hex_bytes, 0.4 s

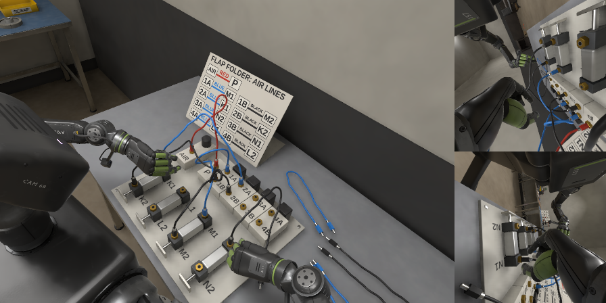R 75 730 336, -11 76 64, -97 -21 8, 13, tips 15 27 124, 15 66 125, 6 43 74, -10 40 66, -21 39 59. L -119 637 572, 87 34 35, -37 -1 93, 11, tips 15 -28 124, 15 -66 125, 6 -43 74, -10 -40 66, -21 -39 60. Base. Camera 826, 4 71 70, 100 -6 0

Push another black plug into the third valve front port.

8417067A0795B4E835DF0800800800800800800800800800800800800800800800800800800800800800E1A800800800800800800800800800800800800800800800800800800
